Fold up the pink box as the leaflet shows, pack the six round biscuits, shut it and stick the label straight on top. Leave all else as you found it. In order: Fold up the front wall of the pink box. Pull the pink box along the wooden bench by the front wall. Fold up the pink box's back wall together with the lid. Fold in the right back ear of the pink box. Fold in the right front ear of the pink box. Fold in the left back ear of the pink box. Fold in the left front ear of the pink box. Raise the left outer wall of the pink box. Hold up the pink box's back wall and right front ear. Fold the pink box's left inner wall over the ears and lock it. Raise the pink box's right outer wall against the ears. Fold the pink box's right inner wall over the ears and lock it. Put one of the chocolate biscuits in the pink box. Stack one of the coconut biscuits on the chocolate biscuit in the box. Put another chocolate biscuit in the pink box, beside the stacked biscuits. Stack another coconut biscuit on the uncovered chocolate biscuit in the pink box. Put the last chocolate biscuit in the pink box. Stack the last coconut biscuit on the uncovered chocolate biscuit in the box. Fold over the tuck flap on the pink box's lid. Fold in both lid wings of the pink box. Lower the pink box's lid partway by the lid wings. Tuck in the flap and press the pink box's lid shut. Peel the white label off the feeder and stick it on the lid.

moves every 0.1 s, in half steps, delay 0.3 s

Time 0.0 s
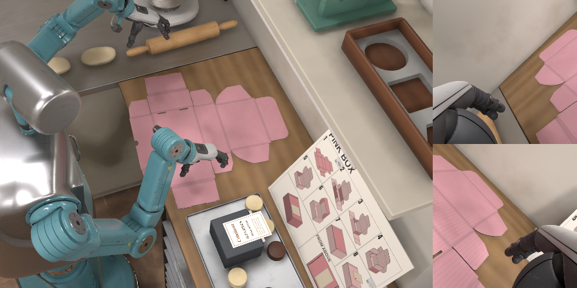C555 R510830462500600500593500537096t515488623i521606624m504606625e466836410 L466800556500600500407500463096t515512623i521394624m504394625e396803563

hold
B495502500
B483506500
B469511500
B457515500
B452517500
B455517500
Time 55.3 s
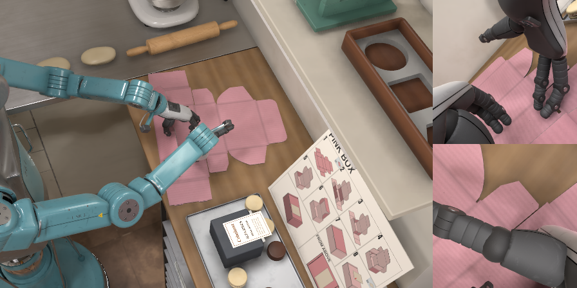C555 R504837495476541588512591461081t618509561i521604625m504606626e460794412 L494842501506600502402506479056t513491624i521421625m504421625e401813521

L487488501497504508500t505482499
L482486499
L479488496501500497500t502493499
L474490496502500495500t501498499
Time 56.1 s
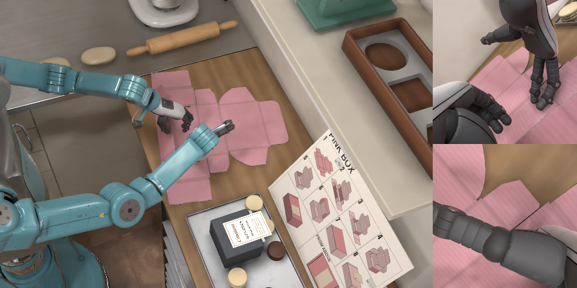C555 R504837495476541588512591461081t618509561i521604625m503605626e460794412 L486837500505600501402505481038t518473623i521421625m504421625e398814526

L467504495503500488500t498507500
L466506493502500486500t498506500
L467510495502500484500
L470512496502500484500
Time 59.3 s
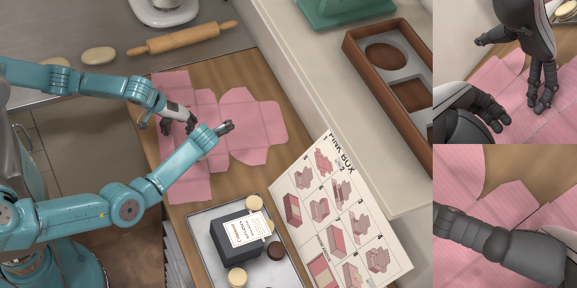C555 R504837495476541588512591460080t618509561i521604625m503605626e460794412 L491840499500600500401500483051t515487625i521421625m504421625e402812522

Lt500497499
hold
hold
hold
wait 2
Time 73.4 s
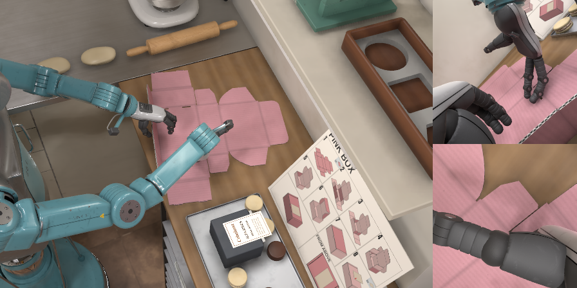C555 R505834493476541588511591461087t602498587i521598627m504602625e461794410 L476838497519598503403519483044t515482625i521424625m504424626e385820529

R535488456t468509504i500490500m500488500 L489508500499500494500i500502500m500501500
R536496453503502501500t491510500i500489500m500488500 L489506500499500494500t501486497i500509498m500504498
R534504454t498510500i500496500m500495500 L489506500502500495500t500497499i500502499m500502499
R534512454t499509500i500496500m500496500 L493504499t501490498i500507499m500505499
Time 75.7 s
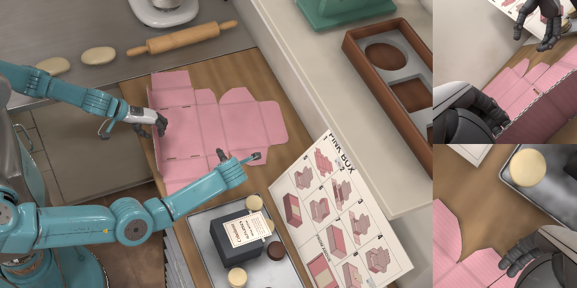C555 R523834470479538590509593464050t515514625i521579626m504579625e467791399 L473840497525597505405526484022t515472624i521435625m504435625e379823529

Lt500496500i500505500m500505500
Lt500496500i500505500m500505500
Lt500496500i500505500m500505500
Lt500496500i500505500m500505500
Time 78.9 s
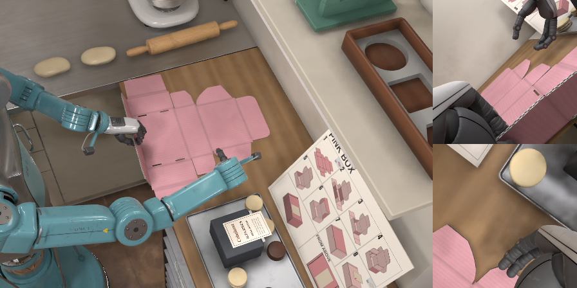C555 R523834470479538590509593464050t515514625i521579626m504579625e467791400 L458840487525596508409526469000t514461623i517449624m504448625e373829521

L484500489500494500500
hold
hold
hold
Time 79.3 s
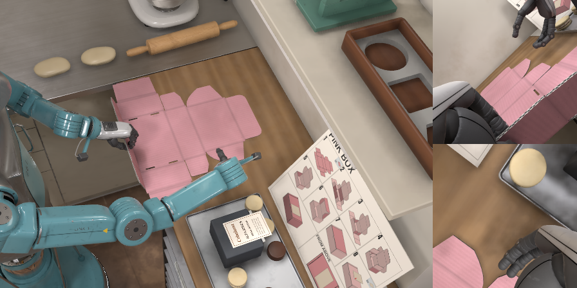C555 R523834470479538590509593464050t515514625i521579626m504579625e467791400 L454840484524597509410526464000t514461623i517449624m504448625e372831517

R500506500 L497502499502500495500
R500512500 L493506499504500489500
R498514501 L490508498505500487500
R498514501 L492508497505500487500t502477490i502516493
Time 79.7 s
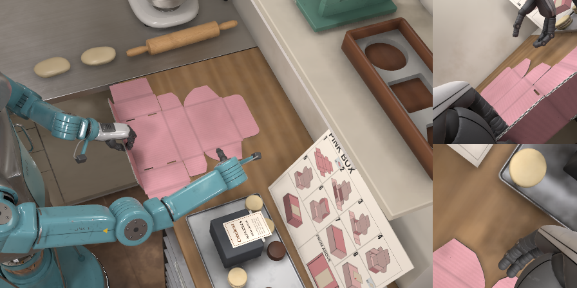C555 R523834470479538590509593464050t515514625i521579626m504579625e467791400 L454840484525596510411527464000t514461623i517449624m504448625e371831517

R498514501 L492508497505500487500
R498514501 L492510497505500487500i501514494
R498514501 L492510497505500487500i496509496
R498514501 L492510497505500487500i495507497m501507497
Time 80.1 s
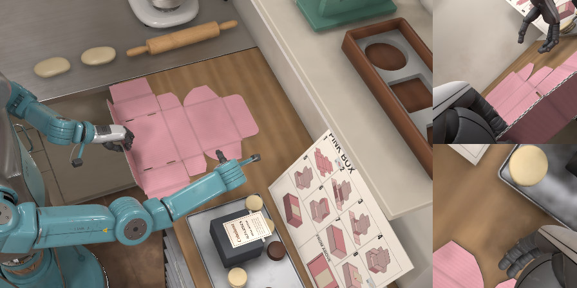C555 R522837470479538590509593464050t515514625i521579626m504579625e466791400 L452841483533593513413536465000t514461624i522449625m504448625e366832518

R496514502 L492512497505500487500i497510496e483498510
R496512502 L493512499505500487500i498513494
R499508503 L495512498505500487500m500509495
L495510498505500487500
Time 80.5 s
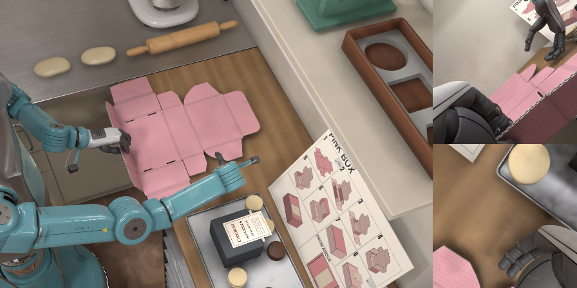C555 R522840470479538590509593464050t515514625i521579626m504579625e466792401 L451842483542589517418546466000t515460623i522448625m504447625e362832519

hold
L498504501
L500502500
hold
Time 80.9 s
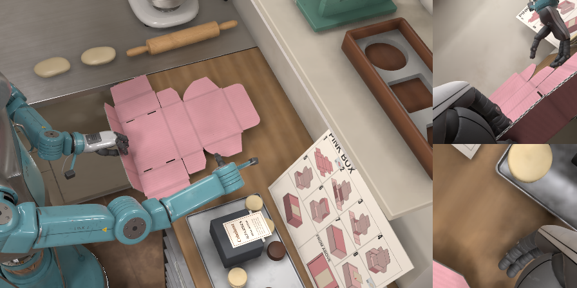C555 R522841471478538590509593464050t515514625i521579626m504579625e465792401 L450844482550584520422554468000t514460623i522448625m504448625e359832520

hold
R492500517
R487502534
R483502545
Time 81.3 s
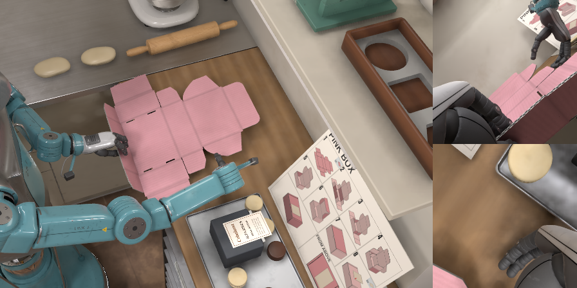C555 R522841471479538590509593464050t515514625i521579626m504579625e465792401 L450844482551584520422555468000t514460623i522448625m504448625e358832520

R485502546 Lt503478490m501508496
R484502544
R484502544
R484502544
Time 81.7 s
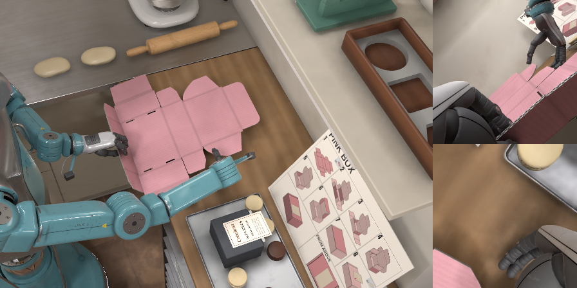C555 R519842478478537590509593464050t515514625i521579626m504579625e464791406 L450844482551584520422554468000t514460623i522448625m504448625e359832520

R487502545m500502501
R486502541e487436565
R487502525
Rm500503500
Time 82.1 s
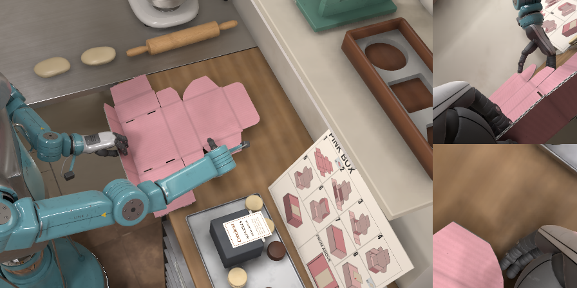C555 R516842487478538590509593464049t515514625i521579626m504578625e462785415 L450844482551584520422555468000t515460623i522448625m504448625e359832520

hold
hold
Rm500504501 L503496503499500507500
L508492503496500515500
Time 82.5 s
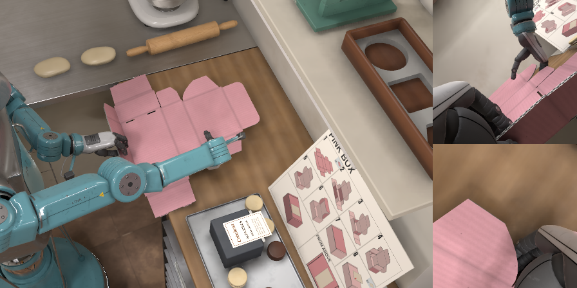C555 R514842491478538590509593463049t515514625i521579626m504578625e461779421 L450844482551584520422554468000t515460623i522448625m504448625e359832520

L511488504493500518500
Rm499504500 L511490504493500518500
Rm499505500 L511488504493500518500
L510488502492500517500
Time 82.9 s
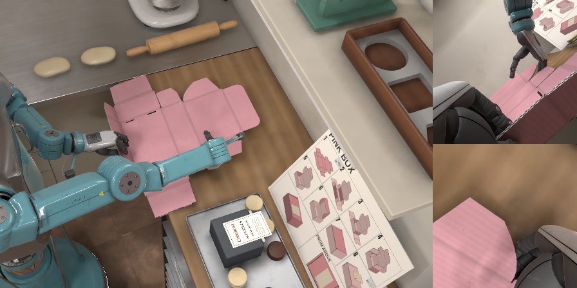C555 R514842491479538590509593463050t515514625i521579626m504578626e461778422 L451843483543588518418547467000t515460623i522448625m504448625e362832519

L510490502494500516500
R500502500 L508492503495500513500
Rm500505500 L509492505495500513500t504477490
Rm500505500 L508494503495500513500
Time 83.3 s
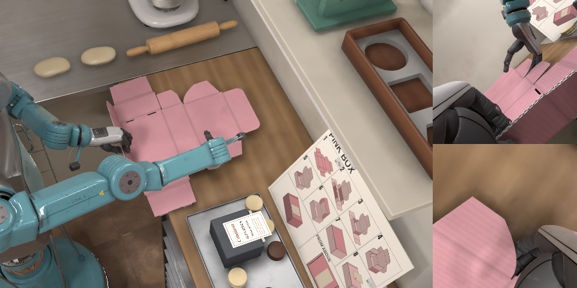C555 R514842491479538590509593464050t515514625i521579626m504578625e461778422 L452841483534593514414536465000t515460623i522448625m504448625e367832517

L507496501
L504498500499500503500
hold
hold
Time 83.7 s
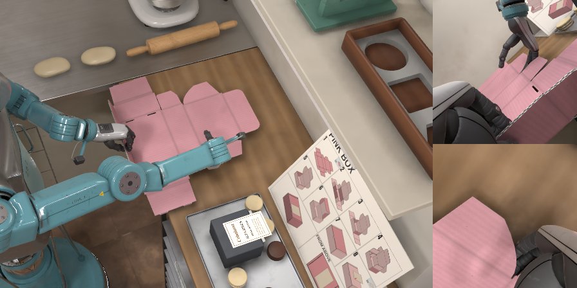C555 R514842491478538590509593463050t515514625i521579626m504579625e461779422 L453840484525596510411527464000t515460624i522448625m504448625e371831516

L500500500t503483493i498510496m500506497
Rm500505501 Lt501494498i499503499m500502499
Lt500501500i500499500m500499500
Lt500501500i501499500m500499500
Lt500502500i501498500m500498500
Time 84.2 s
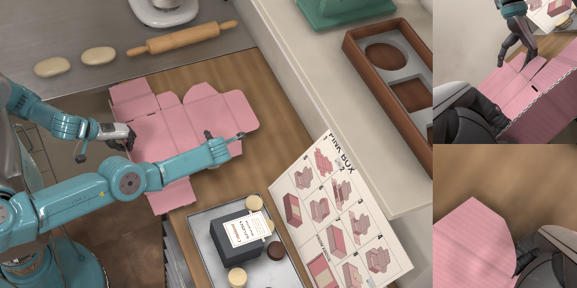C555 R514842491478538590509593464050t515514625i521579626m504579625e461779421 L453840484524596510411526464000t515461624i521448625m504447625e371831516

Lt500502500i500498500m500498500
Lt500505500i500493500m500493500
Lt500511500i500488500m500488500
Lt500516500i499483500m500484500
Lt500519500i499482500m500482500
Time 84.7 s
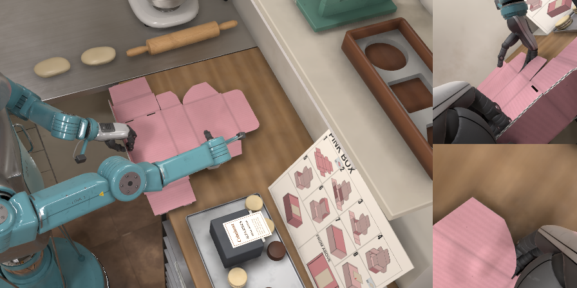C555 R514842491478538590509593463050t515514625i521579626m504579625e461779422 L453840484524596510411526464004t515464624i522445625m504445625e371831516

Lt500519500i499481500m500483500
Rm499505500 Lt501518500i500482500m500482500
Lt501512500
hold
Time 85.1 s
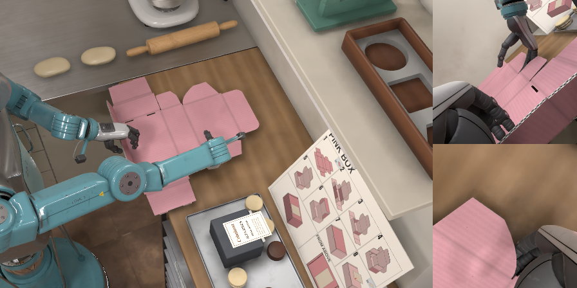C555 R514842491479538590509593463050t515514625i521579626m504579625e461779422 L453840484524596510411526464046t515484624i521423625m504423625e371831516

Lt500502500
hold
hold
L503502503
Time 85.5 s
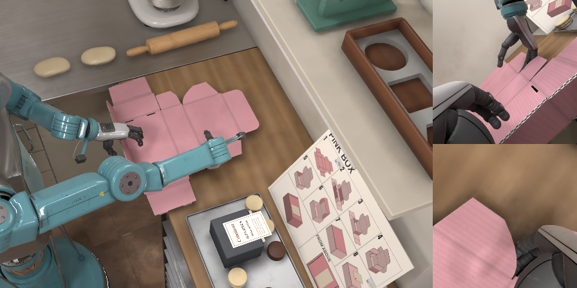C555 R514842491479538590509593463050t515514625i521579626m504579625e461779422 L453840484524596510411526464070t515496624i522411625m504411625e371831516

Rm500505501 L507502506
L510502509
L515504509
L517510508e509494509
L516514506
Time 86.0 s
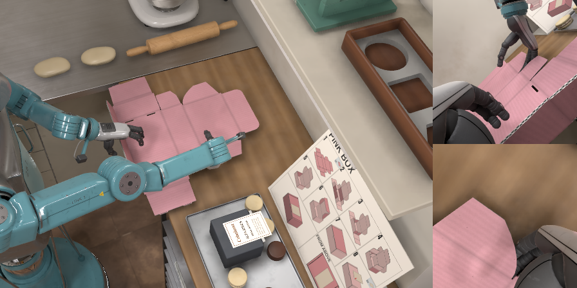C555 R514842491479538590509593464050t515514625i521579626m504579625e461779422 L454840484524596510411526464070t515496624i522411625m504411625e372831516

L514514507
L514514507
L514514507
L514514507
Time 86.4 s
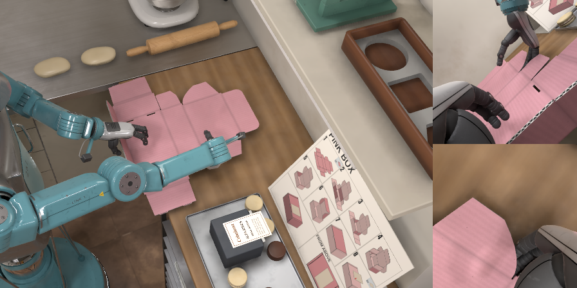C555 R514842491479538590509593463050t515514625i521579626m504579626e461779421 L457842486524596510411526464070t515496624i522411625m504411625e373830518

L514516507
Rm500504500 L514514507
hold
hold
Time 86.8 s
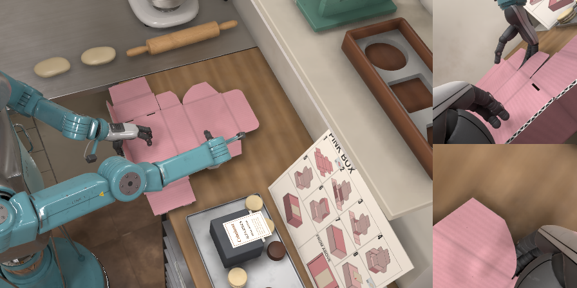C555 R514842491479538590509593463050t515514625i521579626m504579626e461779421 L460845487524596510411526464070t515496624i522411625m504411625e373830518

hold
L501508502
L501514502
L501518502501500502500
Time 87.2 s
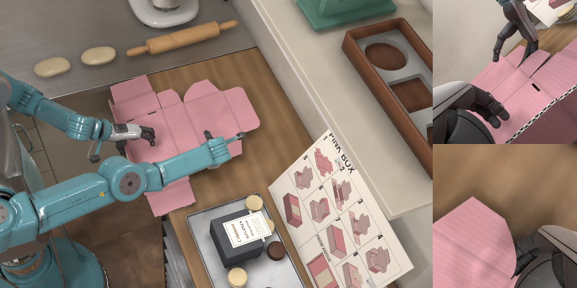C555 R514842491478538590509593463050t515514625i521579626m504579625e461779421 L462846488525596510411526464070t515496624i522411625m504411625e373830518

L501516502
Rm500505500 L503516501t500499501
L503518501
L501516502
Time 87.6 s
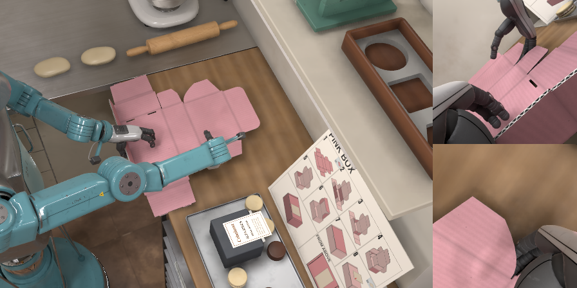C555 R514842491478538590509593463050t515514625i521579626m504579625e461779421 L462849488524597510410526464070t515496624i522411625m504411625e372830518

L500514500
L500510500t500501500i499501500
Ri501500500 L500512500t500497500i499504500m500502500
L500514500t500493500i499506500m500503500
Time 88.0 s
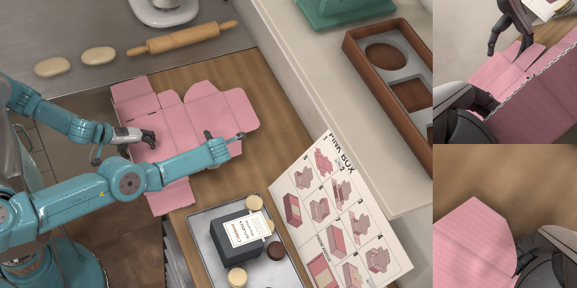C555 R514842491478538590509593464050t515514625i521580626m504579625e461779421 L462851488524596510411526464069t515495625i522411625m504411625e371830518

L500516500t500492500i500506500m500504501
Ri500499500m499504501 Lt500492499i500507500m501505500
Li500508500m501506500
Lt500498500i500507500
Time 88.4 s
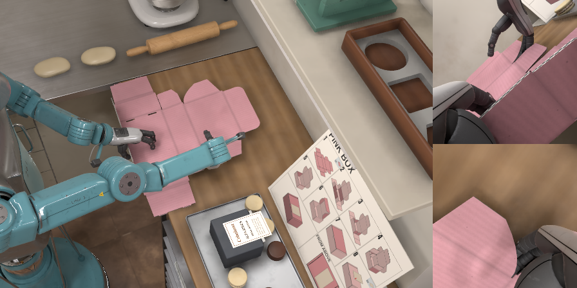C555 R514842491478538590509593464051t515514625i521580626m504579625e461779421 L462852488526596511411528464063t515490625i521413625m504412624e371831518

Lt500499500m500506501
Lt500501500i500506500
L497512499496500511500t500501500i500505500
Ri500499499 L498508501494500516500t500502500
L500504500492500521500i500503500m500505500
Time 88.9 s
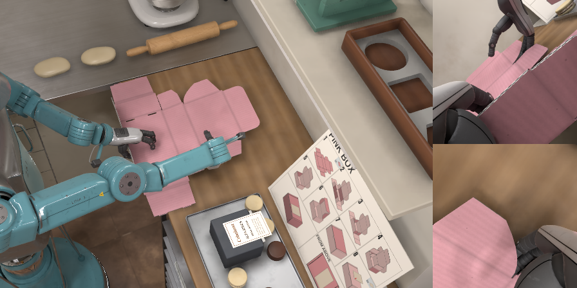C555 R514842491479538590509593464050t515514625i521579626m504579626e461779421 L462852489526596511411528464060t515488625i521414625m504413625e371831518

L500504500491500524500
L500504500491500524500t500501500
Ri500501501 L500506500491500524500
L500506500491500524500i500502500
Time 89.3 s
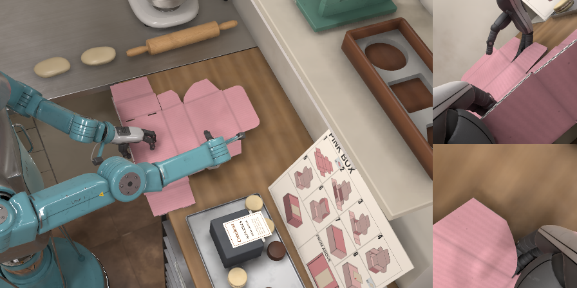C555 R514842491479538590509593464050t515514625i521578625m504579626e461779421 L462851488517598507409518463062t515491625i521416625m504413625e375830517

L500506500492502526500e530488500
Rm500504500 L497508499492502521500
hold
hold
